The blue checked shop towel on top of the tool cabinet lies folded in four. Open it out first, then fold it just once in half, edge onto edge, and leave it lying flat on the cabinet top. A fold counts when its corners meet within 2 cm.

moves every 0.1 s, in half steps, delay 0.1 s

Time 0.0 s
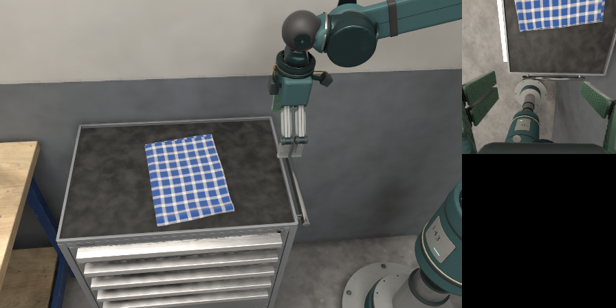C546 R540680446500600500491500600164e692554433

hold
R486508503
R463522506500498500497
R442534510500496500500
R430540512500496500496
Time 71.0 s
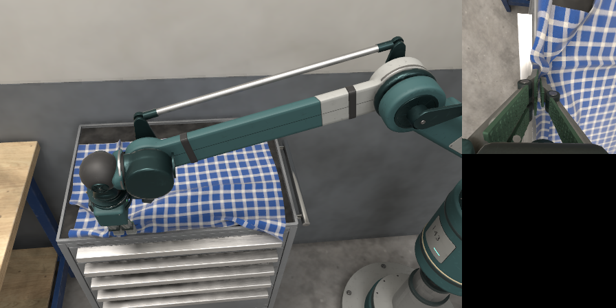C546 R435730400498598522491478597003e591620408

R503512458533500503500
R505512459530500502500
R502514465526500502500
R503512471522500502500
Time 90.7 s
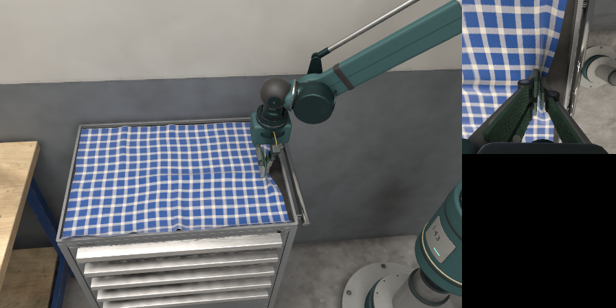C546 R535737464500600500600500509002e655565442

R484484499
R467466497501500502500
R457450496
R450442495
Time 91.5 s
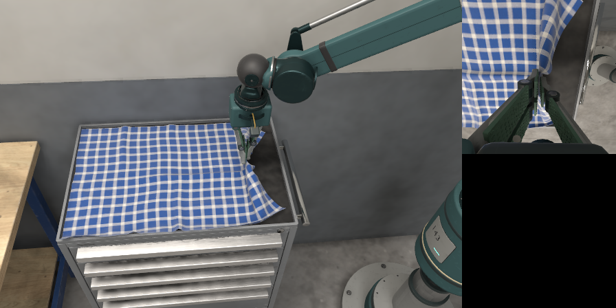C546 R514715462499600500600501509002e653565440

R414444491500500504500
R408454492501500506500
R403464492
R401472491498498505500
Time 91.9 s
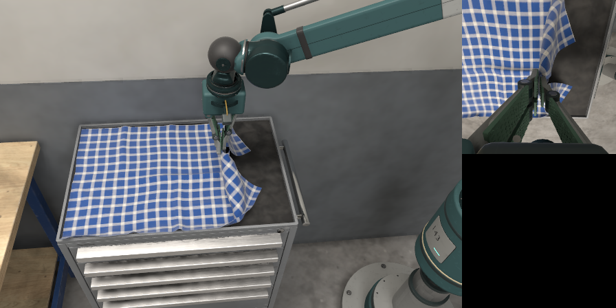C546 R497705460498600500600502509002e646569440

R396482491499498507500
R396486491
R395492490
R394496492499500507500
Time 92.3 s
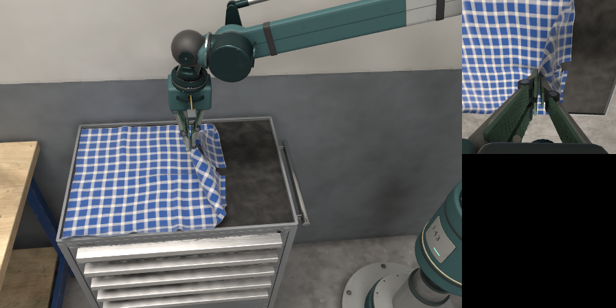C546 R475701458497600500600503509002e631577440

R393502491
R396506491
R396510491502500508500
R396514491500500509500
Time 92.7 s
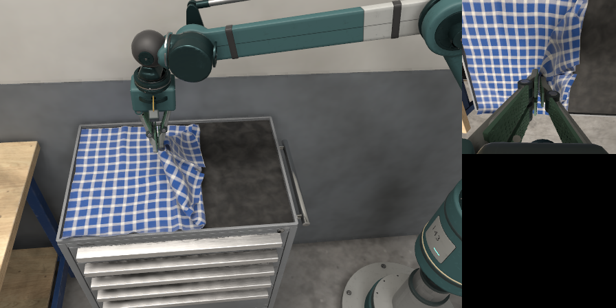C546 R449701456496600500599504509002e610595441

R397522489
R399530492499500507500
R405534491
R411542495500500509500
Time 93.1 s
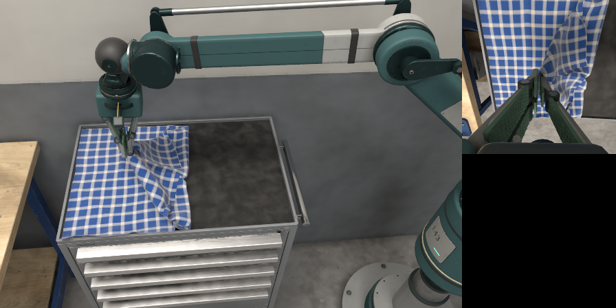C546 R430706454495600499599505509002e596611441

R418552495
R426556496
R429564494500500509500
R435566493502500512500
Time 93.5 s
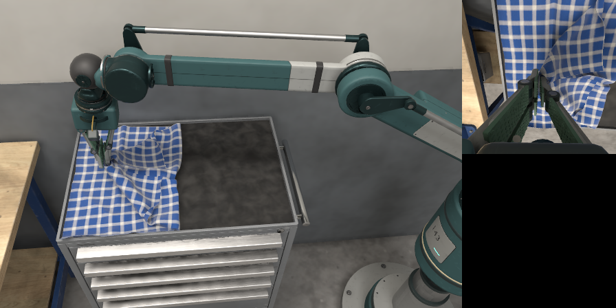C546 R411719453492600499599508509002e578641441

R442562497500500513500
R450556495500500513500
R461544498501500511500
R470532495500500509500
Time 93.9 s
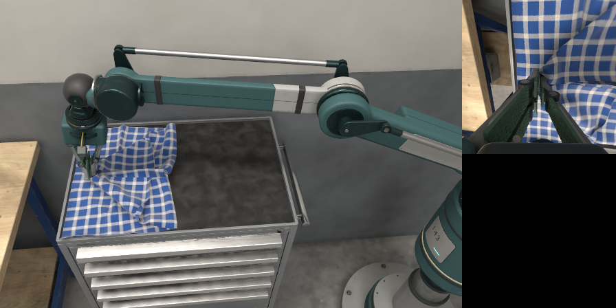C546 R401730452486599499599514509002e573653441

R479522500501500506500
R493508499
hold
R501498502499500503500
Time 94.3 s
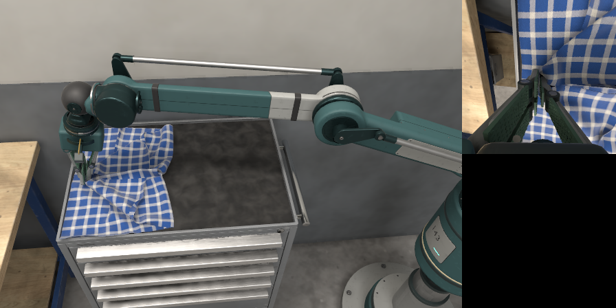C546 R398734452483599500598516510002e571659440

hold
R500500500
hold
hold
R500500500500500500521
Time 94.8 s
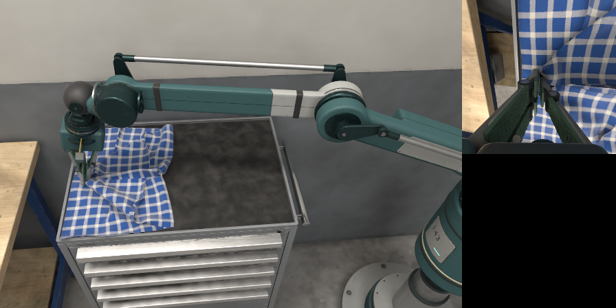C546 R398734452483598500598517510002e572656441

hold
hold
hold
hold
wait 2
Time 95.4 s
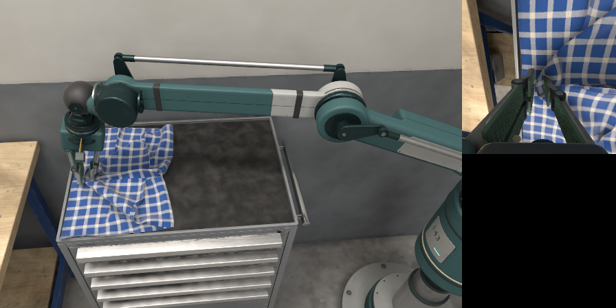C546 R398734452483598500598517510023e572656441

hold
R490502498501500502500
R480502497501500506500
R471502497501500511500
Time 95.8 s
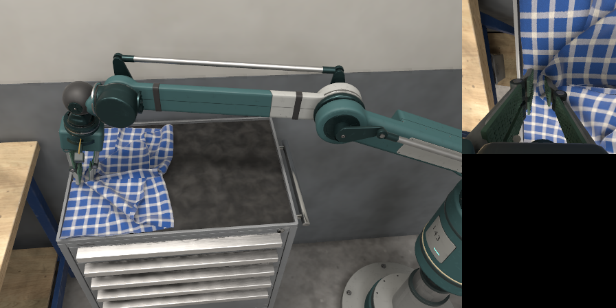C546 R396734451481598500598518510023e572658440

R470498498500500513500
R469496496500500513500
R474488498501500511500
R488472499
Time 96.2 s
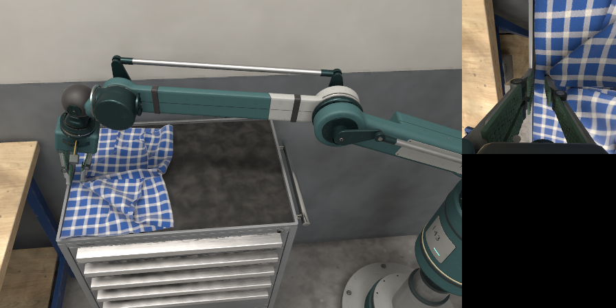C546 R390733451474596500596526510023e571659440

R504456500
R522438502
R530434502500498500505
R539448505503482496500
